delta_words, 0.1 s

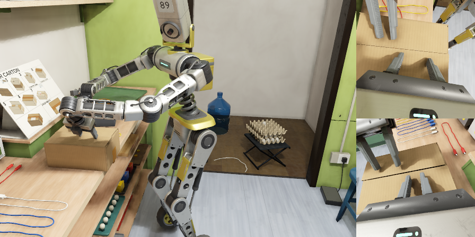R -442 544 1193, -9 61 -79, -99 -1 10, 24. L -371 540 1120, 7 81 59, 97 7 -21, 60. Base. Camera 675, 1 38 92, 100 -1 0

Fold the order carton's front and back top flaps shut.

R down 4 away 1 tipaway 1 L down 1 away 2 tipnear 4 cw 4 tipleft 3 close 1 B500500500
